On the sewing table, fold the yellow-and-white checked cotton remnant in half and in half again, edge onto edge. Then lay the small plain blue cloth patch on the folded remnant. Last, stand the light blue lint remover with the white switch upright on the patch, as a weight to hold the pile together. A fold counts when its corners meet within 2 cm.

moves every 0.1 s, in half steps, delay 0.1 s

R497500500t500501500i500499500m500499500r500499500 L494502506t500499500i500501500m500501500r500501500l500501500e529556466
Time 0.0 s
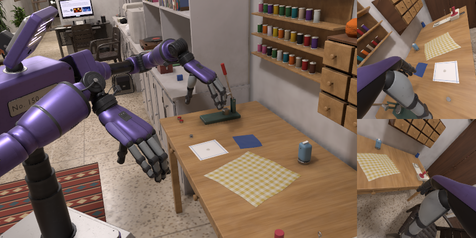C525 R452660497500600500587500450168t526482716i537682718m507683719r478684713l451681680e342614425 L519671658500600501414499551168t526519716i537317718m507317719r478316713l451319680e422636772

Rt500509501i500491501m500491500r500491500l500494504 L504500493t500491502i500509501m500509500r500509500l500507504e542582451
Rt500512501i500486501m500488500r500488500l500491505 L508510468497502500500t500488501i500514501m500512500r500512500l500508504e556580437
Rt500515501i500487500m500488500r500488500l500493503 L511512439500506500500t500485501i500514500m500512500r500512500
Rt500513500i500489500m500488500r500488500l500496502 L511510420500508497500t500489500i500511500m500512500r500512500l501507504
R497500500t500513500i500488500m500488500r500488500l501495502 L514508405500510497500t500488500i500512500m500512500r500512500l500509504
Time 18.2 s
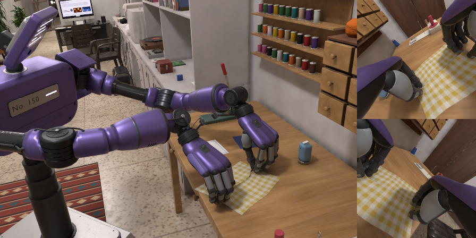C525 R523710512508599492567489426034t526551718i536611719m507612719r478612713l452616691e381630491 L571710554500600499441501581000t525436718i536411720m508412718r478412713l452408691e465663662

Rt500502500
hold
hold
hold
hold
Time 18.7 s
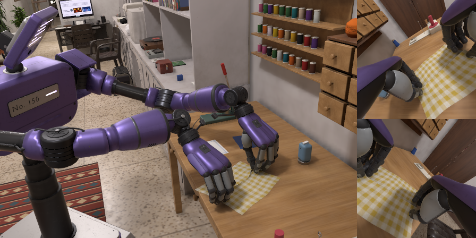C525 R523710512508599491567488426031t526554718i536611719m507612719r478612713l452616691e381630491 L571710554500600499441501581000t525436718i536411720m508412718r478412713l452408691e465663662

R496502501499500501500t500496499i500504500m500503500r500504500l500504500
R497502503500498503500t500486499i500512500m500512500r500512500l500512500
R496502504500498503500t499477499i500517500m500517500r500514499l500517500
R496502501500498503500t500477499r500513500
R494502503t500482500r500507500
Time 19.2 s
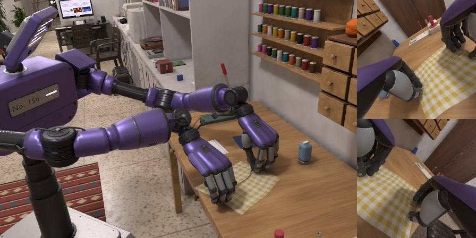C525 R523710513506599491568490427054t526542717i537623719m507623719r478623713l452627691e381630492 L571710554500600499441501581000t525436718i536411720m508412718r478412713l452408691e465663662

R494502503500498500500
R494502503501496499500
R496504501503496500500t500499501
R496504501t499501501
R496504504501498501500t499503501
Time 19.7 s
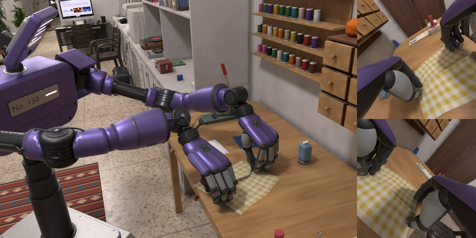C525 R522710513506600493569491429076t527526717i537629719m506629719r478630713l452633691e381630491 L571710554500600499441501581000t525436718i536411720m508412718r478412713l452408691e465663662

R496504504501498501500t499504501
R496504504501498501500t499504501
R497506503503498503500t499504500
R497506500504498504500t499504500
R499508496506500506500
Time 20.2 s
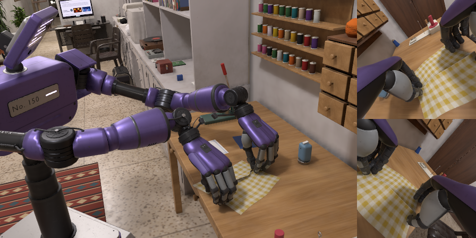C525 R522710515503600495571494430071t526532718i537629719m506629719r478630713l452633691e381630491 L570710554500600499441501581000t525436718i536411720m508412718r478412713l452408691e465663662

R499506496504500504500t499503500
R497506497503500503500
Rt499503500
Rt500501500m501500500
Rt501500500i500500501
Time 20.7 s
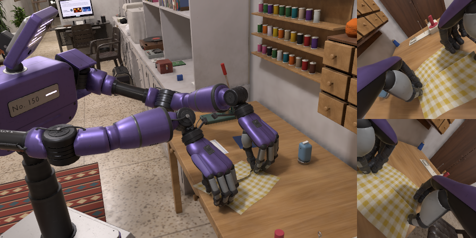C525 R522711514498600499571501430067t525535718i537629719m507629719r478630713l452633691e382630494 L571710554500600499441501581000t525436718i536411720m508412718r478412713l452408691e465663662

Rt501499500
hold
hold
Rt501505500i500495500m500496500r500495500l500496500
Rt501506500i500494500m500495500l500495500
